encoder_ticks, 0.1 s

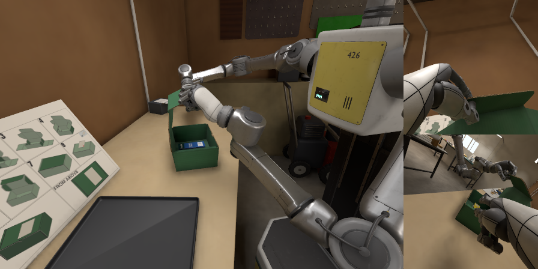R joints 30 77 -38 77 -45 81 84, 525 -415 942, -1 24 -97, 0 97 24, 0, tips 30 105 101, 29 155 105, 5 37 83, -10 34 77. L joints 33 22 -50 111 -51 -31 101, 600 -90 1090, 64 -71 -29, -42 -1 -91, 0, tips 19 -46 122, 20 -59 124, 7 -49 67, -11 -46 60. Torso joints 701. Camera 636 527 1263, -14 -89 -43, -98 17 -4
2390,2928,1621,2929,1532,2972,3006,0,30,105,101,29,155,105,5,37,83,-10,34,77,2424,2300,1479,3315,1466,1698,3201,0,19,-46,122,20,-59,124,7,-49,67,-11,-46,60,701

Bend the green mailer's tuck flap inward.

2390,2928,1621,2928,1533,2973,3005,0,30,105,101,29,154,105,5,37,83,-10,34,77,2481,2326,1439,3370,1637,1573,3142,0,18,-63,113,23,-41,112,7,-48,68,-11,-45,61,701
